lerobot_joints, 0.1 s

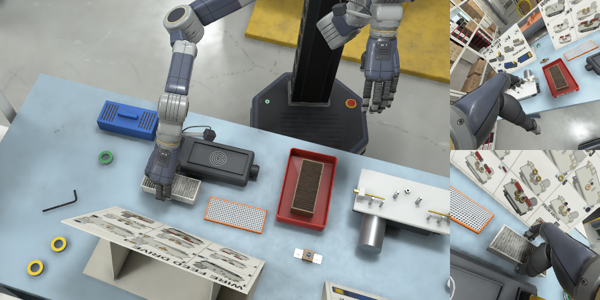R joints 57 73 -70 59 56 -61 14, 631 -478 893, 0 0 -100, 96 -27 0, 54, tips 15 11 124, 24 80 125, 7 81 125, -10 41 57, -22 41 52. L joints -56 80 26 90 -59 -116 -8, 476 -4 1141, 0 0 -100, -100 0 0, 96, tips 15 12 123, 21 -106 124, 4 -106 125, -13 -107 122, -28 -104 102. Torso joints 529. Camera 1210 -299 2165, -48 -3 -88, -4 100 -1
{"right_j1.pos": 57.3, "right_j2.pos": 73.0, "right_j3.pos": -69.7, "right_j4.pos": 58.7, "right_j5.pos": 56.2, "right_j6.pos": -61.5, "right_j7.pos": 13.7, "right_grip.pos": 57, "right_thumb_x.pos": 15.2, "right_thumb_y.pos": 10.9, "right_thumb_z.pos": 124.4, "right_index_x.pos": 23.8, "right_index_y.pos": 80.1, "right_index_z.pos": 125.3, "right_middle_x.pos": 6.6, "right_middle_y.pos": 80.6, "right_middle_z.pos": 125.3, "right_ring_x.pos": -10.1, "right_ring_y.pos": 41.0, "right_ring_z.pos": 57.4, "right_little_x.pos": -21.5, "right_little_y.pos": 41.3, "right_little_z.pos": 52.1, "left_j1.pos": -56.5, "left_j2.pos": 80.3, "left_j3.pos": 26.4, "left_j4.pos": 90.0, "left_j5.pos": -59.2, "left_j6.pos": -115.5, "left_j7.pos": -7.6, "left_grip.pos": 100, "left_thumb_x.pos": 15.0, "left_thumb_y.pos": 12.0, "left_thumb_z.pos": 123.1, "left_index_x.pos": 21.1, "left_index_y.pos": -105.7, "left_index_z.pos": 124.2, "left_middle_x.pos": 4.0, "left_middle_y.pos": -106.2, "left_middle_z.pos": 125.3, "left_ring_x.pos": -12.5, "left_ring_y.pos": -106.9, "left_ring_z.pos": 121.5, "left_little_x.pos": -28.1, "left_little_y.pos": -104.4, "left_little_z.pos": 102.2, "t1.pos": 529.0}

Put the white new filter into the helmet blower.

{"right_j1.pos": 57.4, "right_j2.pos": 75.0, "right_j3.pos": -69.8, "right_j4.pos": 59.2, "right_j5.pos": 57.7, "right_j6.pos": -62.8, "right_j7.pos": 14.2, "right_grip.pos": 42, "right_thumb_x.pos": 17.1, "right_thumb_y.pos": 35.9, "right_thumb_z.pos": 120.4, "right_index_x.pos": 22.7, "right_index_y.pos": 67.9, "right_index_z.pos": 123.6, "right_middle_x.pos": 6.2, "right_middle_y.pos": 68.1, "right_middle_z.pos": 122.5, "right_ring_x.pos": -10.4, "right_ring_y.pos": 41.3, "right_ring_z.pos": 57.2, "right_little_x.pos": -21.5, "right_little_y.pos": 42.3, "right_little_z.pos": 51.1, "left_j1.pos": -56.4, "left_j2.pos": 80.5, "left_j3.pos": 26.3, "left_j4.pos": 89.8, "left_j5.pos": -59.2, "left_j6.pos": -115.7, "left_j7.pos": -7.6, "left_grip.pos": 100, "left_thumb_x.pos": 15.0, "left_thumb_y.pos": 12.0, "left_thumb_z.pos": 123.1, "left_index_x.pos": 21.1, "left_index_y.pos": -105.7, "left_index_z.pos": 124.2, "left_middle_x.pos": 4.0, "left_middle_y.pos": -106.2, "left_middle_z.pos": 125.3, "left_ring_x.pos": -12.5, "left_ring_y.pos": -106.9, "left_ring_z.pos": 121.5, "left_little_x.pos": -28.1, "left_little_y.pos": -104.4, "left_little_z.pos": 102.2, "t1.pos": 527.5}
